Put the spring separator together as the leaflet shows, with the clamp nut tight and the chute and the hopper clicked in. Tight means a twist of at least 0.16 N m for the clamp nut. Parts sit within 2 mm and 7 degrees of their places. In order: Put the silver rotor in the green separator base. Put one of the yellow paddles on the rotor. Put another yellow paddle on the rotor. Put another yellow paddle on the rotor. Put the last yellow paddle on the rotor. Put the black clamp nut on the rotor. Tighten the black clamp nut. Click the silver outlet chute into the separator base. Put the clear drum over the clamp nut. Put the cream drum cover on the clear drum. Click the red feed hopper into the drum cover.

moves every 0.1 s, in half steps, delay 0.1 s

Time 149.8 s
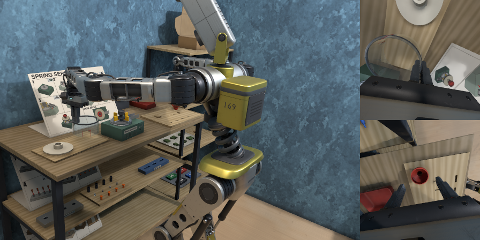C519 R503623700500600500583500444079e558565653 L392625571500600500411500545004e432569511

L512472512500538500500
L512472512500538500500e500480504
L512472512500538500500
L514472512500538500500
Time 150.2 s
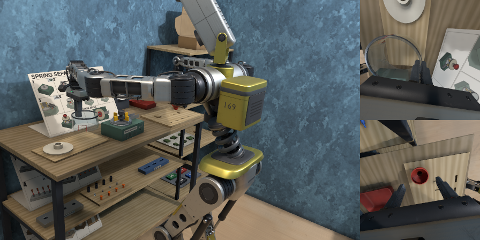C519 R503623700500600500583500444079e558565653 L394619574500600500428500569004e432565512

L516472511499538498500
L515470509499538498500
L515470509500538500500
L517472508500538500500
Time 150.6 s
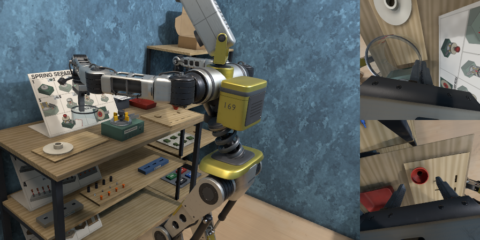C519 R503622700500600500583500444079e558565653 L398613576500600500451500587004e432563513

L518472505500538500500
L519472505500538500500
L519472505500536500500
L523474508499536498500
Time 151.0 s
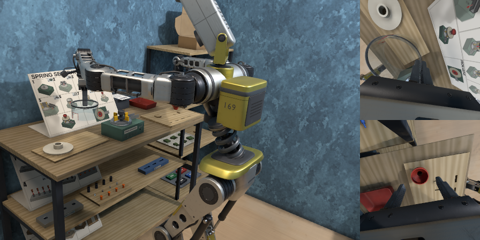C519 R503623700500600500583500444079e558565653 L401607577500600500478500598004e432560513

L529480511499538498500e502484504
L533486512500538500500
L537492510500538500500
L537496510500538500500
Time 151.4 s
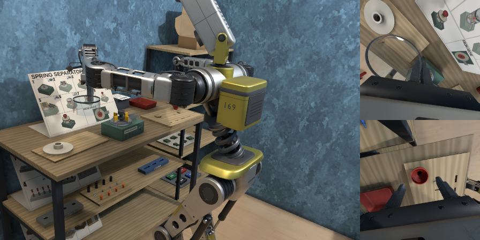C519 R503623700500600500583500444079e558565653 L408602580500600500510500600004e432558512

L538500512500538500500
L539500509499538498500
L538500508499538498500
L536500508500538500500
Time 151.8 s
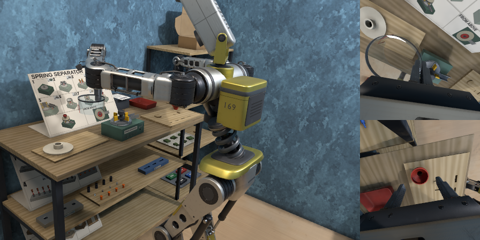C519 R503623700500600500583500444079e558565653 L416602582500600500535500594004e432558512

L534500507500538500500
L533500505500538500500
L532500504500538500500
L534498503500538500500
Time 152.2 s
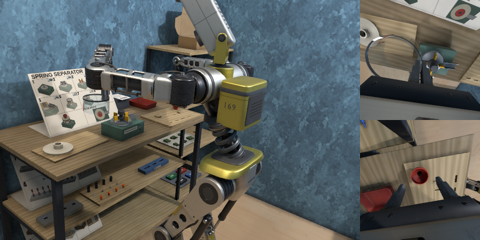C519 R503623700500600500583500444079e558565653 L424602583500600500563500578004e432559513

L531498502500538500500e500494500
L529498501498538501500
L529498501498538501500
L529500501500538500500
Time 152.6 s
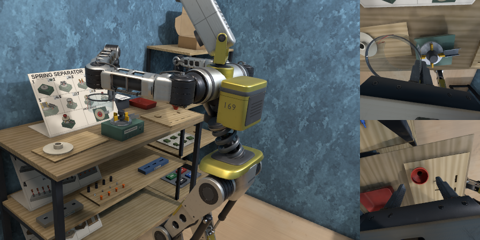C519 R503623700500600500583500444079e558565653 L430602584500600500581500559004e432558513

L528500499500538500500
L525500498500536500500
L525498498500536500500
L523498499500538500500
